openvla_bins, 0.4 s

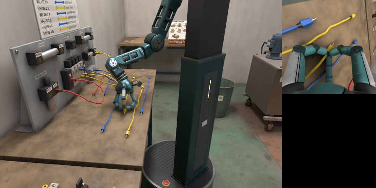R -82 79 966, 2 96 -29, -87 -13 -47, 9, tips 0 -15 135, 9 5 132, -12 7 134. Base. Camera 1290, -2 -91 -42

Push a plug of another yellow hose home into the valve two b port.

127 115 123 128 128 129 0 128 128 129 125 126 126 128 129 130 128 128 128
